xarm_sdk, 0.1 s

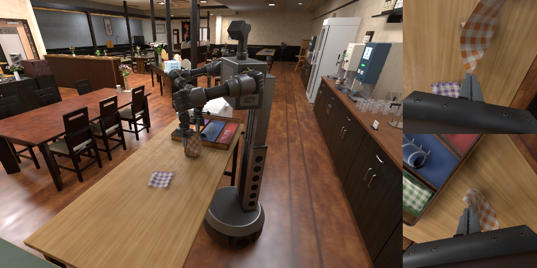R 317 -66 186, 0 1 -100, -42 91 1, 2. L 428 80 162, 0 0 -100, -84 54 0, 2. Base. Camera 533 1261 841, -16 -88 -45, -98 18 0
right.set_servo_cartesian([316.5, -66.3, 185.9, 179.7, 0.1, -155.4])
right.set_gripper_position(15)
left.set_servo_cartesian([427.8, 80.2, 162.0, -179.9, 0.0, -122.8])
left.set_gripper_position(12)
base.move(0.0, 0.0, 0.0)

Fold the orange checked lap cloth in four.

right.set_servo_cartesian([323.5, -73.8, 198.8, 179.7, 0.1, -152.2])
right.set_gripper_position(23)
left.set_servo_cartesian([438.2, 74.6, 179.3, -180.0, 0.0, -123.8])
left.set_gripper_position(17)
